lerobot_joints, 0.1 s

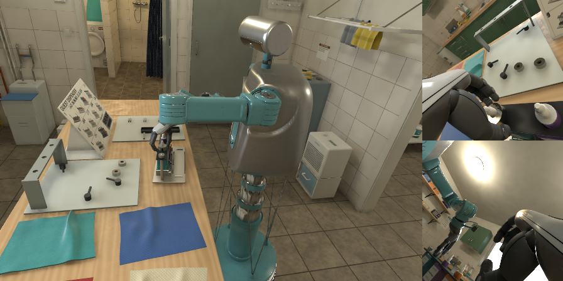R joints -13 14 23 119 121 -74 -76, 333 -189 204, 41 84 -37, 16 33 93, 22, tips 17 21 106, 17 72 108, 6 44 74. L joints 97 26 -107 117 63 -103 140, 432 146 148, -1 -1 -100, -66 -75 1, 44, tips 15 -17 124, 24 -76 125, 6 -76 126. Torso joints 390. Base. Camera 143 1079 740, 7 -87 -49, -99 -13 8
{"right_j1.pos": -13.1, "right_j2.pos": 13.6, "right_j3.pos": 22.9, "right_j4.pos": 119.1, "right_j5.pos": 120.9, "right_j6.pos": -73.6, "right_j7.pos": -76.3, "right_grip.pos": 23, "right_thumb_x.pos": 16.9, "right_thumb_y.pos": 20.9, "right_thumb_z.pos": 106.2, "right_index_x.pos": 16.7, "right_index_y.pos": 72.5, "right_index_z.pos": 108.0, "right_middle_x.pos": 6.3, "right_middle_y.pos": 43.7, "right_middle_z.pos": 74.1, "left_j1.pos": 97.2, "left_j2.pos": 26.0, "left_j3.pos": -106.6, "left_j4.pos": 116.7, "left_j5.pos": 62.5, "left_j6.pos": -103.3, "left_j7.pos": 139.9, "left_grip.pos": 45, "left_thumb_x.pos": 15.4, "left_thumb_y.pos": -17.4, "left_thumb_z.pos": 124.4, "left_index_x.pos": 24.1, "left_index_y.pos": -75.7, "left_index_z.pos": 125.3, "left_middle_x.pos": 6.4, "left_middle_y.pos": -76.1, "left_middle_z.pos": 125.7, "t1.pos": 390.2, "forward.pos": 0.0, "left.pos": 0.0, "turn_left.pos": 0.0}

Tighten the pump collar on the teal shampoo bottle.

{"right_j1.pos": -13.1, "right_j2.pos": 13.5, "right_j3.pos": 22.7, "right_j4.pos": 118.7, "right_j5.pos": 120.8, "right_j6.pos": -73.8, "right_j7.pos": -76.7, "right_grip.pos": 23, "right_thumb_x.pos": 16.8, "right_thumb_y.pos": 20.9, "right_thumb_z.pos": 106.2, "right_index_x.pos": 16.7, "right_index_y.pos": 72.5, "right_index_z.pos": 107.9, "right_middle_x.pos": 6.3, "right_middle_y.pos": 43.7, "right_middle_z.pos": 74.2, "left_j1.pos": 101.1, "left_j2.pos": 20.1, "left_j3.pos": -111.2, "left_j4.pos": 109.1, "left_j5.pos": 74.2, "left_j6.pos": -103.4, "left_j7.pos": 153.2, "left_grip.pos": 45, "left_thumb_x.pos": 15.4, "left_thumb_y.pos": -17.2, "left_thumb_z.pos": 124.4, "left_index_x.pos": 24.1, "left_index_y.pos": -75.8, "left_index_z.pos": 125.3, "left_middle_x.pos": 6.4, "left_middle_y.pos": -76.5, "left_middle_z.pos": 125.6, "t1.pos": 392.6, "forward.pos": 0.1, "left.pos": 0.0, "turn_left.pos": 0.0}
